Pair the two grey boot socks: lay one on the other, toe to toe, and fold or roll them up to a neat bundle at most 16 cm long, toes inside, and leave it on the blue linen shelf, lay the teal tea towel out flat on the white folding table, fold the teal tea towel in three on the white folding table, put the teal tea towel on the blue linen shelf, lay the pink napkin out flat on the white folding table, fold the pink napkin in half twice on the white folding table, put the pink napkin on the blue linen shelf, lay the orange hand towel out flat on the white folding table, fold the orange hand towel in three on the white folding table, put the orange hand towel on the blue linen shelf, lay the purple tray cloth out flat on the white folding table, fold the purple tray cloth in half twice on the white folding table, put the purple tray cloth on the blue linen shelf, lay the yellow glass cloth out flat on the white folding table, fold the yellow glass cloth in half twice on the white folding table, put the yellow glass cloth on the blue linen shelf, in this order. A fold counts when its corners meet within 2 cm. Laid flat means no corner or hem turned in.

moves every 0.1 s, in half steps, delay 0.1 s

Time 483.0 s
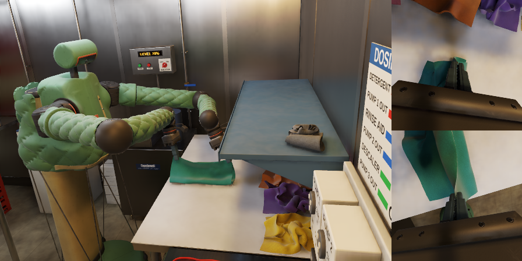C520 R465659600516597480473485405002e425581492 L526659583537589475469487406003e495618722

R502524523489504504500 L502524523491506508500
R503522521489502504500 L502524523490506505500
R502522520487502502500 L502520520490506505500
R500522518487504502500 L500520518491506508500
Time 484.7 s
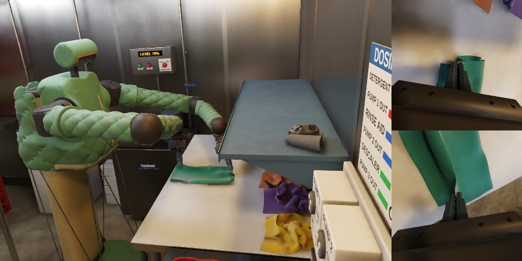C520 R467674612507589456468460414002e445586518 L528674595519586452462462416003e487631743

R497498497 L497496497
R495498496 L497496495
hold
hold
hold
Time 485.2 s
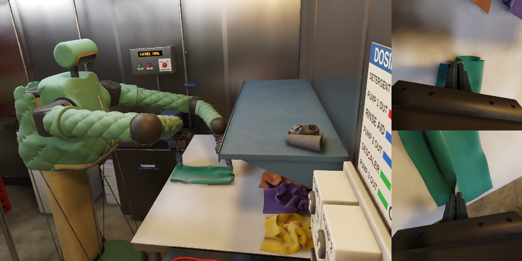C520 R467675611507589456468460414002e445586518 L528674594519586452462462416003e488631743

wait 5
R495492496 L495496496
R495486490 L495492493501500498500
R495476485501500498500 L493488489
R494466479504500498500 L490484484503500497500
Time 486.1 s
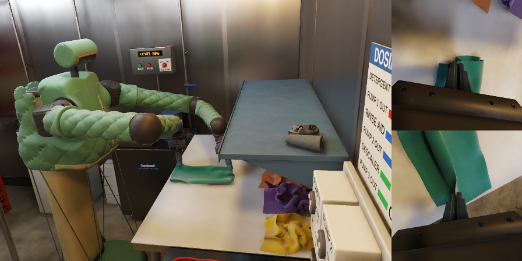C520 R467673610507589456468460414002e444586517 L528674593519586453462462416003e488631742

R492460475 L490482478503500497500
R492460472503500500500 L488480477503500497500
R492460472504502498500 L488482480504500495500
R491462474504502498500 L488482480504500495500
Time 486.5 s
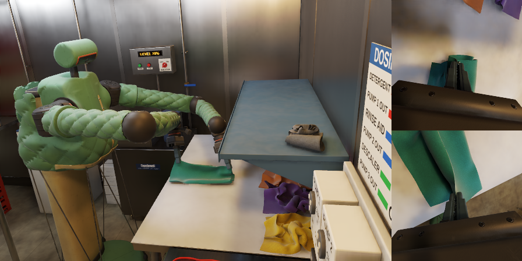C520 R466666605508590458468462413002e439581510 L527671590521586454462464415003e489629738

R491466477 L490482478503500497500
R493468481501500498500e480484477 L493484481503500497500
R493474486 L495486488
R494482492503502500500 L494490492501500498500e504494483
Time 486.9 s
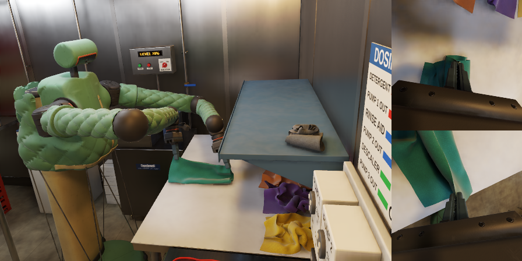C520 R465659600509591460467465412002e434577504 L525667585524587456461467414003e491628734

R497494500
R502506507498502499500 L499500502499502502500
R503518515497502500500 L501506508
R503520524496502502500 L501506511496502502500
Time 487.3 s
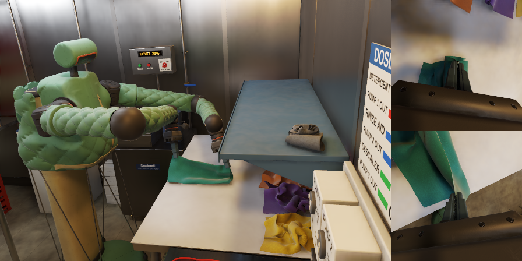C520 R464658600509592461466466412002e434576503 L525667584523587456460468414003e491627733

R504524527494502500500 L501506514495504503500
R505526525494502500500 L501508517495504503500
R503526524494502500500 L500508516496504502500
R500524521496502502500 L500508513496504502500
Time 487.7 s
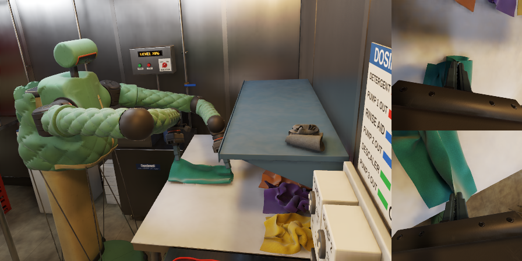C520 R466663605507590457465462414002e439579510 L525669587520586453459464416003e490629737

R500522518495502503500e524494539 L501508511495502503500
R501522517493502502500e527472549 L501510511493502505500
R501520517492502501500 L501510514493504505500
R501522514492504503500 L503510515493504505500
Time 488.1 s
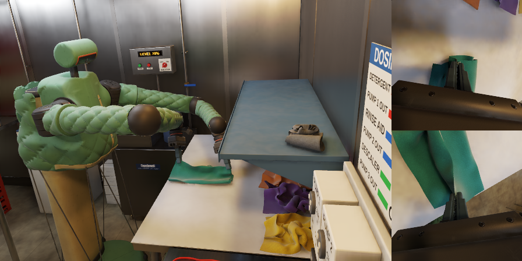C520 R467669610505588453464458417002e445577519 L526672590517584449458460419003e488631741

R500524513492504503500 L501512514493504505500
R499520510493502502500 L501512511493504505500
R498516509494500500500 L501506508
R499508504 L498500506497502503500
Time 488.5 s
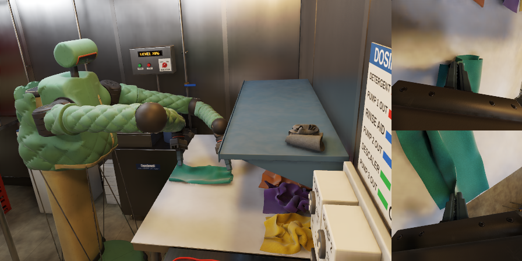C520 R467674613502585448464452420002e449580526 L527675594512582445457454422003e486634746

R499502502 L496500502
R497498500500502500500
R497498500
hold
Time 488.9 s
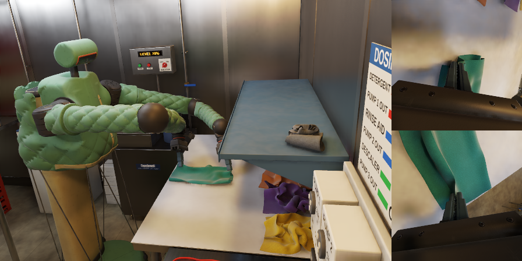C520 R468676614502585447463451421002e450581528 L527675595511582443457452423003e485635747

hold
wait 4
R499500502499500502500
R500502503496500502500e507500514 L500498500497502500500
R501502508496502502500e510492525 L500500500496502502500
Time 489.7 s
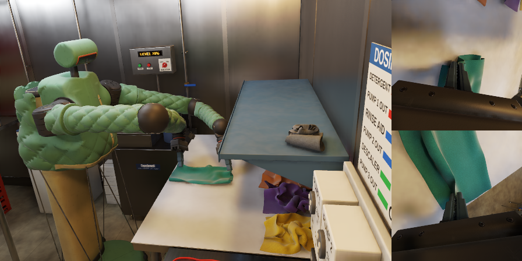C520 R468676614501584446463451421002e450581529 L527675595511582443457452423003e485635747

R500502513496504502500e512486532 L499502502496502502500
R500504513493504502500e516484537 L499502502495504503500e497504497
R501504511e514486539 L499504502495504503500
R501502508496502502500 L499500502496502502500
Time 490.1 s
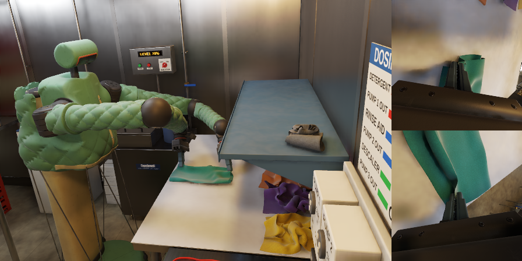C520 R468678616499582443463447424002e453577536 L527677595508580440457449426003e484636748

R499500504 L497500500
L498498499
R498498499
hold
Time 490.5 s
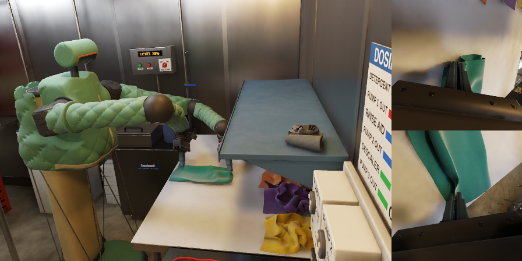C520 R469678618498581441462445425002e454576539 L528677596506579439456447427003e484636749

hold
hold
hold
hold
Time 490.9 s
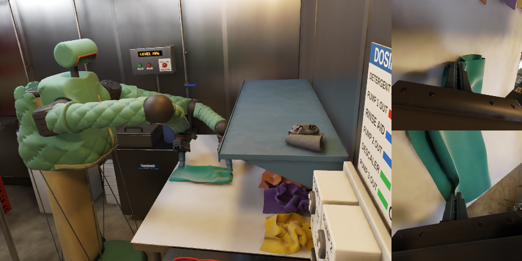C520 R469678618498581442462445425002e454576539 L528677596507579439456447427003e484636749

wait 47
R498498499500500500514 L496496499500502500505
R497496497500502500506
R496496499 L497494497500500500509
R496496499498500499504 L497494497
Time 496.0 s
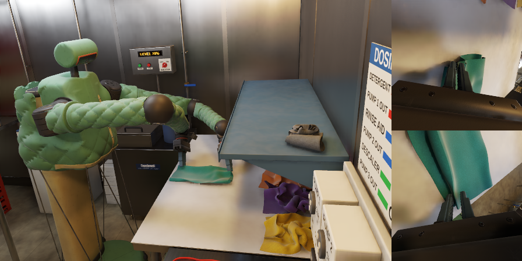C520 R469678618497581442462445426008e454576539 L528677596506579439456447428006e484636749

R494496500498500499509 L496492499500500500504
R496496502500500500500 L496492502
R496494502 L497492503
R497490503 L496488505
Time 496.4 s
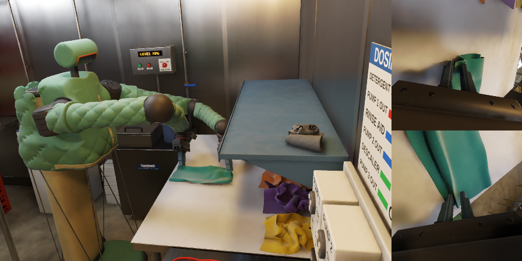C520 R469678618498581441462445426016e454576539 L527676596506579439456447428016e484636749

R498486509500500500504 L495484509500500500504
R498480514 L494478516
R497474519 L494474519
R497472516e503480518 L496474517
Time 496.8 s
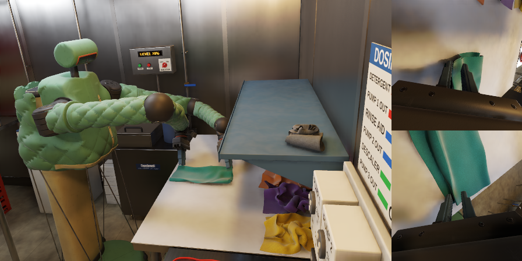C520 R469675620497581441462445426020e455574541 L527674598506579439456447428020e483635751

R497474510501500498505e500468518 L498476512500500500505
R496478502504500498500 L497478503503500500500
R494480495507498498504 L494480495507498498504
R492484485514496496500 L493484486514494496500
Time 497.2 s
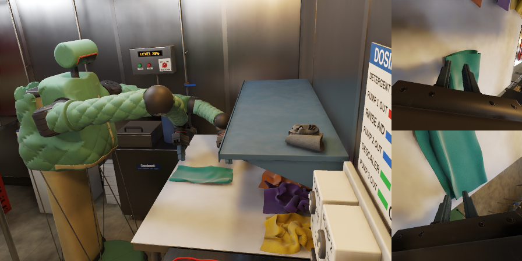C520 R468670623498581442462446425025e454568543 L527669601506579439456447427025e483633753

R491484479519496493504 L493484484519494493504
R491484474525496492500 L491482479525492492500
R491484471528494492504 L490482478528490492504
R489484470529492491500 L491484477529490491500e530462434
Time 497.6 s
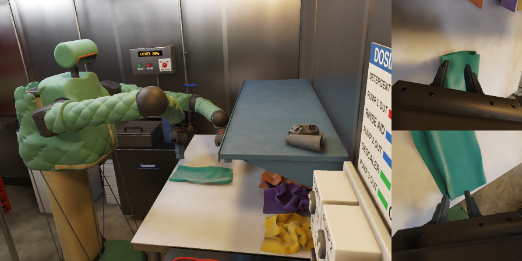C520 R467667619503589454462458418033e449567530 L526666598512586451458459419033e487628746

R488484471530492489504 L492486475529490491504
R488486471529494491500 L494486476529490491500
R489486470528494492500e440518410 L493486478529490491500
R491488474525494492500 L493488481526492491500
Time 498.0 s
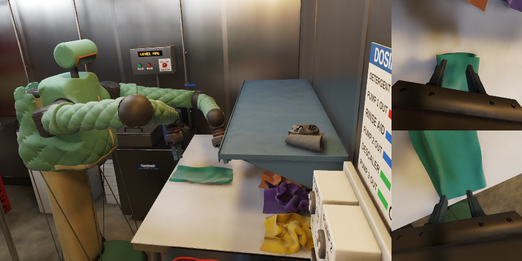C520 R465664612512596475465480409041e437569510 L525663593521593471462481409041e493619733

R493490478522496493503 L493490484522494493503
R495494485517496496500 L496492489515494495500
R498494490511498496500 L498496496510496498500
R500496497 L499496502
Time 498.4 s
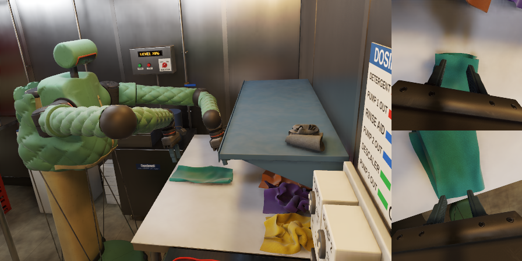C520 R464663607517598491468497405044e426572496 L524662589527595488467497406044e496613722

L499496502501500498500
hold
hold
hold
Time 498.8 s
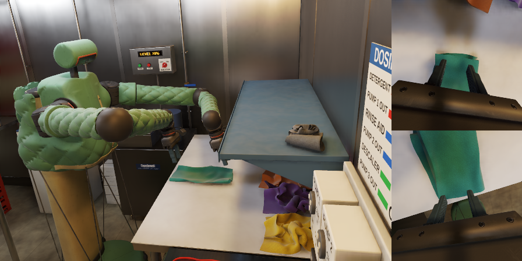C520 R464663607518598493468500405044e424572494 L524662589528595490467500405044e497613720

hold
hold
R497496503 L497496503
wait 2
R499498502
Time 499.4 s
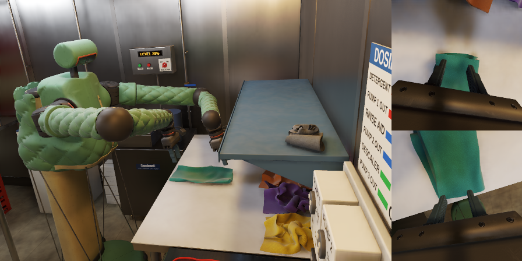C520 R464662607518598493468500405044e425572494 L524662589528595490467500405044e497613720

hold
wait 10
R499504504 L499504502
R499514507 L500514506500498503500
R501524508 L501524508
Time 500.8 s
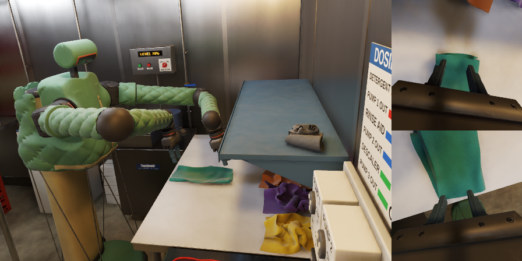C520 R464663607518598493468500405044e425573494 L524663589528596490468500405044e497613720

R502530513500498500504 L499532510500498503504
R503538518500498497500 L498540512502498504500e497522497
R502540520 L500544513502496504500
R501538517e520526517 L502538513
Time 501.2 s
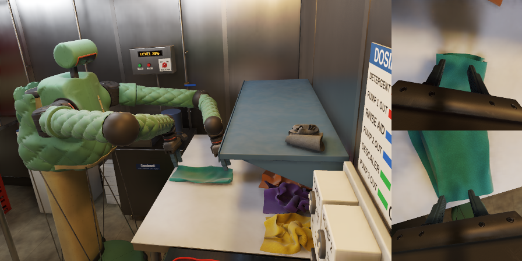C520 R465671610519598493468500405048e428577497 L524671591525596492469500405048e496616721

R501534514 L504532511500498503500
R500524513 L501524508500498503500
R498516509 L497518503
R499506504500500500503 L497506500500500500503
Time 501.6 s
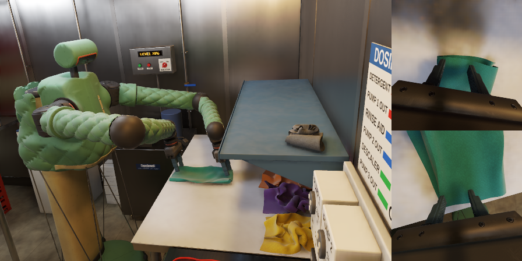C520 R466678613519598493468500405048e432582500 L525678593523597492471500404048e495620722

hold
L497496500500500500497
R497496500500500497495
hold
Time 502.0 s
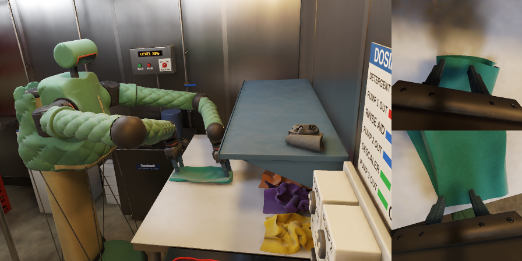C520 R466679613519598493468500405051e433582501 L525679593523597493471500404045e495621722

R497498500500500500500
hold
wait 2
L497498500500500500504
R497500500
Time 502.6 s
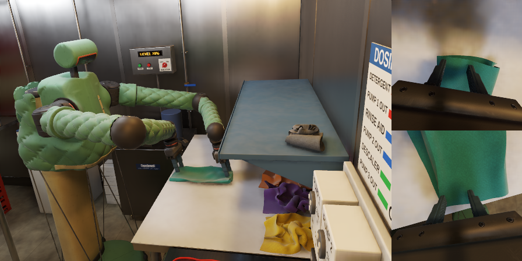C520 R466679613520598493468500405046e433582501 L525679593523597493471499404045e495621722

L500500500
R500502500 L500502500500500500496
hold
R499500502 L497502500
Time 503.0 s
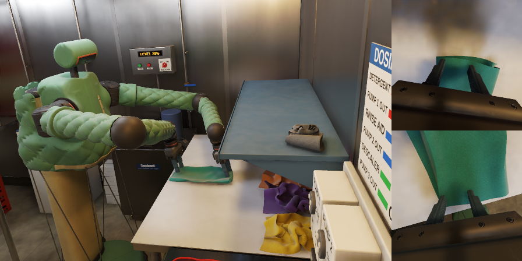C520 R466679613519598493468500405046e433583501 L525679593523597493471499404045e495621722

R497500500 L498502499
R497502500 L500502500
R498502499
R500502500 L499500502500500500504
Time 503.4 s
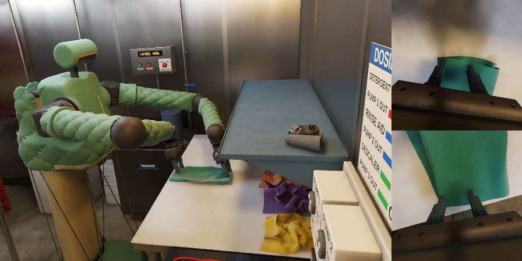C520 R466680613519598493468500405046e433583501 L526680593523597493471499404045e495622722

hold
hold
L497498500500500500496
hold
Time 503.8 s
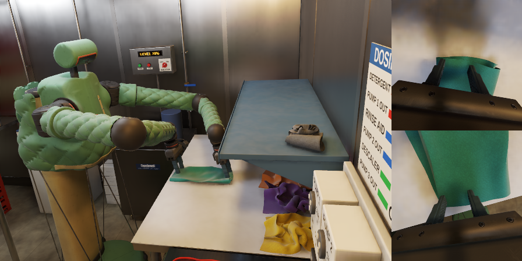C520 R466681613519598493468500405046e433584501 L526680593523597493471499404049e495622722

hold
hold
hold
R497488500 L499488502
R497476500 L499474502501500498500
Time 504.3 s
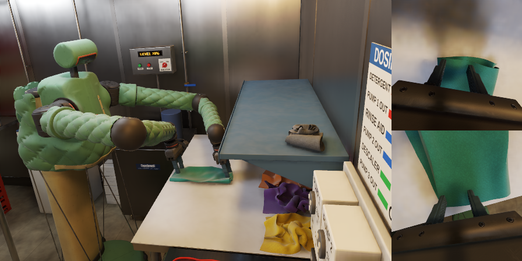C520 R466681613519598493468500405046e433584501 L526680593523597493471499404045e495622722

R498460499 L496460502501500498504
R497450497 L493450502
R497456497 L495454503
R497468500 L497466503
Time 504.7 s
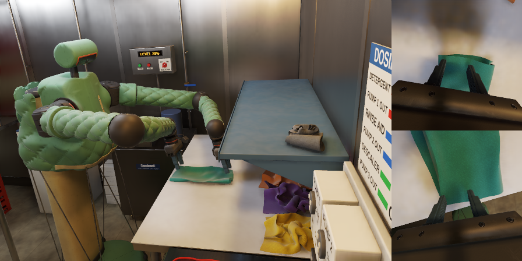C520 R466673613520598493468500405046e431579500 L525673594523597493471500404045e495619723

R499482502 L499482502501500498497
L500492500
hold
hold
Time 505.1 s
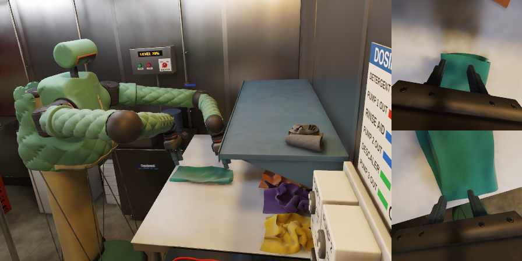C520 R466669613520598493468500405046e431577499 L525669594524597493471501404046e496617723

hold
hold
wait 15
R497502500 L497504500
R497508500500500500505 L496510499499500502505
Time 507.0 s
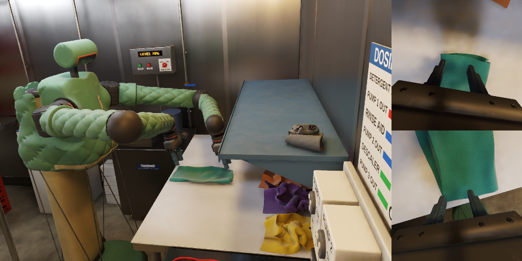C520 R466669613519598493468500405046e431577499 L525669594524597494471501404046e496617723

R498518499 L494518500e498510493
R500526497498498499504 L494522500500498500504
R500530497500498497500 L493526499
R498530499 L491528498
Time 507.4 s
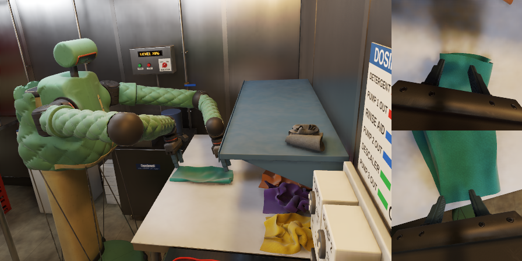C520 R466673612520598493469500405051e431579500 L525673594523597493472500404051e495618723

R498522499 L494520500
R497514500498498499500 L496512502
hold
L497498500
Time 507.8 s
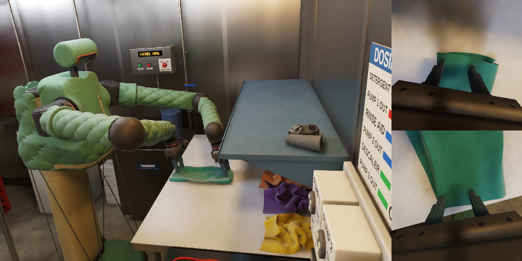C520 R467679612521598493470500405050e432583500 L524678594523597493472500404050e495621723

hold
hold
R497500500 L500500500
R499502502 L500502500
R500504500 L500504500
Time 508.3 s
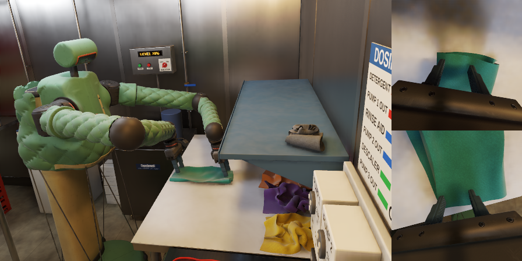C520 R466679612521598493470500405050e432583500 L524679594523597493472500404050e495621723

R500504500 L498504499
R498504499 L497504500
R497504500 L499504502
R499504502 L500506500
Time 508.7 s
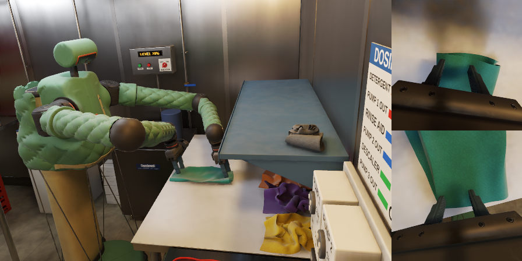C520 R467681612521598493470500405050e432584500 L524680593523597493472500404050e495622722

R500504500 L500506500499502502500
R500504500500500500492 L500506500499502502493
L500506500500500500500
L500506500500500500492
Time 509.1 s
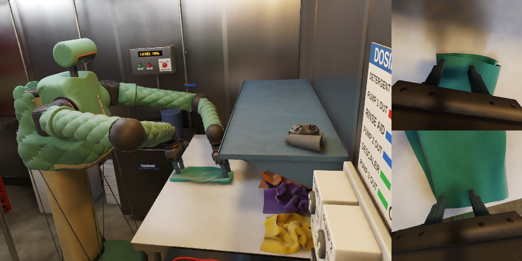C520 R467681612521598493470500405050e432584500 L524681594523597493471499404050e494622723

hold
R498506499500500500495 L497506500500500500495
hold
R497504500 L499504502
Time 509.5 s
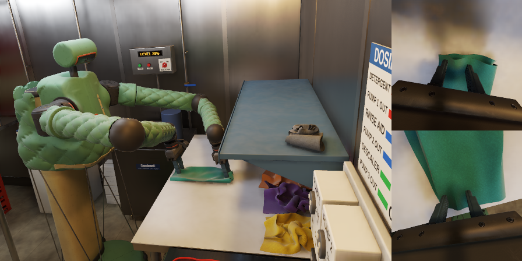C520 R467681612521598493470500405038e432584500 L524680593523597492471499404038e494623722

hold
R498504499500502500494 L497504500501500498493
hold
R497504500500500500500
hold
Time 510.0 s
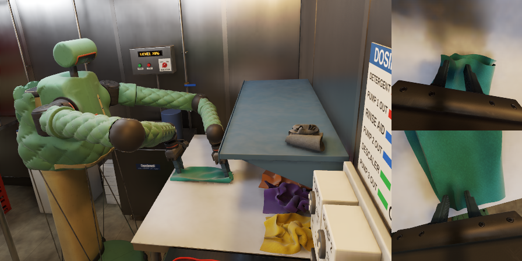C520 R467681612521598493469500405032e432585500 L524680593523597493471500404032e494622722

R497504500500500500494 L499506502500500500494
hold
L497504500
hold
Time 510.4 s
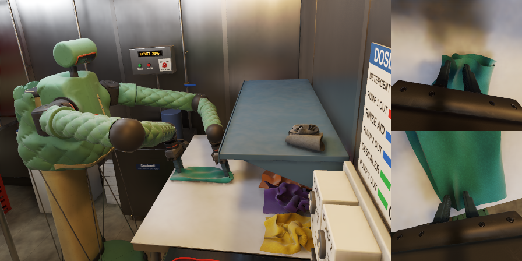C520 R467681612521598493469500405027e432585500 L524680594523597493471500404027e494622723

R497504500500500500493 L497504500500500500494
hold
L498506499
hold
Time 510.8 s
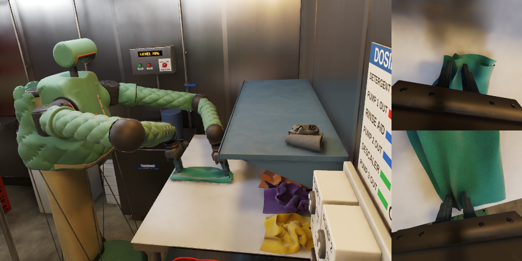C520 R467681612521597493469500405021e432585500 L524680594523597493471500404022e494622723

R498504499500500500495 L497504500500500500493
hold
hold
R497506500
R497504500500500500494 L498506499500500500494
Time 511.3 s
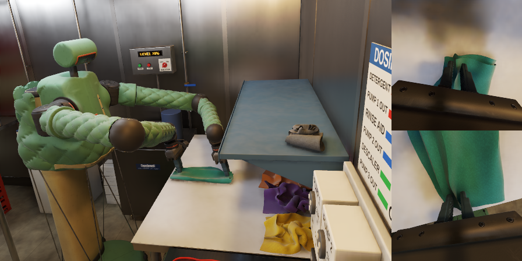C520 R467681612521597493469500405016e432584500 L524680594523597493471500404016e494622723

hold
L497506500
R497506500
R497506500500500500496 L497504500500500500494
R497504500
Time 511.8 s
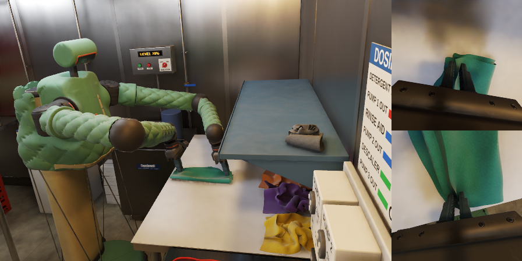C520 R467681612521597493469500405011e432585500 L524680594523597493471500404013e494622723

L500504500500500500503
L498504499
L498504499500500500495
hold
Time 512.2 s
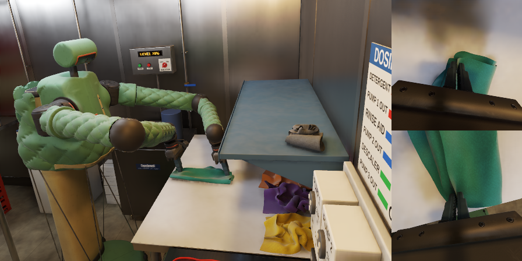C520 R467681612521597493469500405005e432584500 L524680594523597493471500404005e494622722

hold
hold
R497506500
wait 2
R497504500
L500506500
hold
L497504500
R498506499
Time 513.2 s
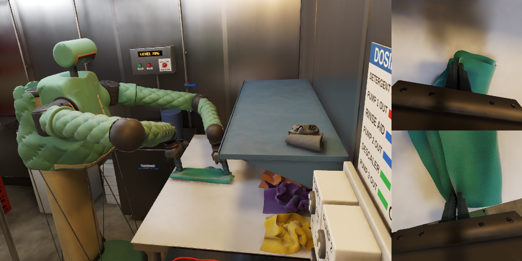C520 R467681612521597493469500405005e432584500 L524680594523597493471500404002e494622722

hold
R497504500
L500506500
hold
L498504499
hold
R497506500
hold
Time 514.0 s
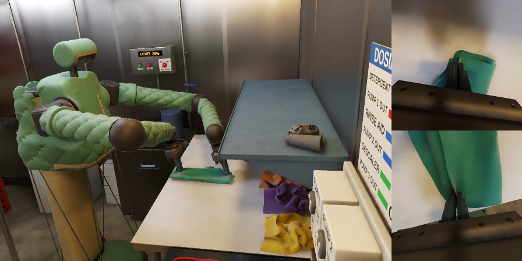C520 R467681612521597493469500405005e432585500 L524680593523597493471500404002e494622722

hold
R497504500
hold
hold
hold
R497506500
hold
hold
R497504500
hold
hold
hold
R497506500
hold
hold
R497504500
hold
hold
hold
R497506500
hold
hold
R497504500
hold
hold
hold
R497506500
hold
hold
R497504500
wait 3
R497506500
hold
hold
R497504500
hold
hold
R497502500 L500502500
R497498500 L497498500
R498490499 L497492500
R497482497502500501495 L497484500
R497480500 L496478502
